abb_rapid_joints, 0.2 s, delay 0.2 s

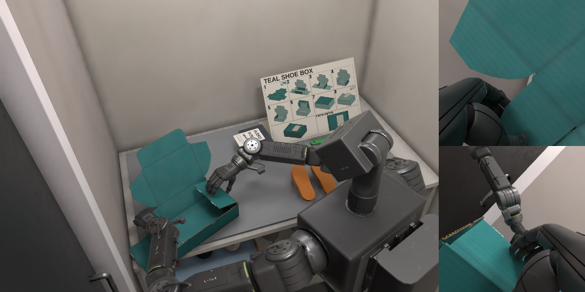R joints 59 13 -61 62 119 -56 -75, 555 96 98, -3 55 -83, -5 83 55, 66, tips 13 0 105, 18 79 105, 3 79 105, -10 80 102, -23 79 90. L joints 57 63 -76 92 12 -36 76, 632 358 57, 41 4 -91, -91 -10 -41, 18, tips 13 -23 104, 18 -56 105, 3 -52 105, -11 -53 102, -23 -53 91. Torso joints 730. Base. Camera -301 579 1203, 64 -38 -67, -57 -81 -9
T_ROB_R: MoveAbsJ [58.6,12.7,-61.4,61.5,118.8,-56.1,-74.7], vmax, fine, tool0;
T_ROB_R: g_MoveTo 66.2;
T_ROB_R: Set_thumb [12.7,-0.1,104.5];
T_ROB_R: Set_index [18.2,78.9,104.9];
T_ROB_R: Set_middle [3.3,78.5,105.0];
T_ROB_R: Set_ring [-10.4,79.6,102.2];
T_ROB_R: Set_little [-23.0,78.9,90.2];
T_ROB_L: MoveAbsJ [56.7,62.5,-76.2,92.5,11.9,-35.9,76.3], vmax, fine, tool0;
T_ROB_L: g_MoveTo 17.9;
T_ROB_L: Set_thumb [12.7,-23.3,104.2];
T_ROB_L: Set_index [17.9,-56.0,105.3];
T_ROB_L: Set_middle [3.0,-51.5,105.2];
T_ROB_L: Set_ring [-10.6,-52.8,101.8];
T_ROB_L: Set_little [-22.9,-52.7,91.4];
Set_torso [729.6];
Set_base [0.0,0.0,0.0];

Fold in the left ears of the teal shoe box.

T_ROB_R: MoveAbsJ [58.7,12.7,-61.5,61.4,118.8,-56.1,-74.7], vmax, fine, tool0;
T_ROB_R: g_MoveTo 65.9;
T_ROB_R: Set_thumb [12.8,0.1,104.5];
T_ROB_R: Set_index [18.2,78.7,105.0];
T_ROB_R: Set_middle [3.1,78.9,105.2];
T_ROB_R: Set_ring [-10.4,79.7,102.4];
T_ROB_R: Set_little [-23.2,80.2,90.2];
T_ROB_L: MoveAbsJ [50.2,62.9,-72.1,101.8,-0.2,-52.3,88.6], vmax, fine, tool0;
T_ROB_L: g_MoveTo 10.7;
T_ROB_L: Set_thumb [12.8,-29.9,104.2];
T_ROB_L: Set_index [17.9,-57.5,105.1];
T_ROB_L: Set_middle [3.0,-47.8,105.4];
T_ROB_L: Set_ring [-10.6,-45.3,101.9];
T_ROB_L: Set_little [-22.9,-46.0,91.5];
